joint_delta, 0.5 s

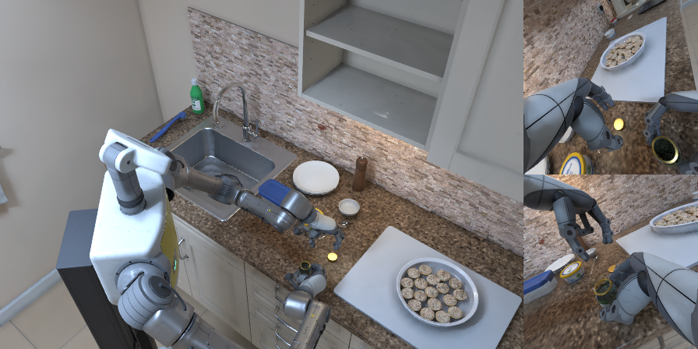R joints 46 30 -74 81 -130 7 -106, 546 120 50, -19 82 -54, 97 22 0, 42, tips 13 16 134, 25 74 136, 6 76 136, -11 76 131. L joints 27 31 -39 114 16 -85 47, 617 165 124, -1 0 -100, -100 9 1, 61, tips 12 -12 134, 26 -90 135, 7 -90 135, -11 -43 71. Torso joints 925. Camera 335 -896 1527, 5 72 -70, 99 -10 -3

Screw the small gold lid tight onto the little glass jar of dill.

R499500502502499501499481t502521497i499488497m500493498r500491500 L498495492367493629476500t500500500i500500500m500501500r500500500
